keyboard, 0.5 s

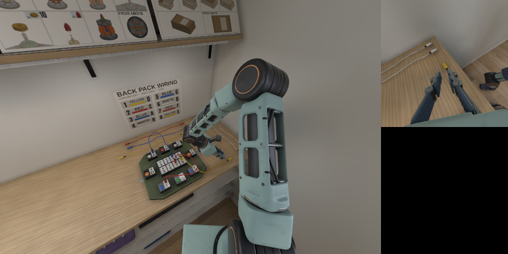R 183 621 445, 66 74 13, 19 0 -98, 21. Head 2 42. Camera 684, 0 67 74, 100 0 0

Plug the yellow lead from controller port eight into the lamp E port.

> d34 f21 s1 i3 q13 l9
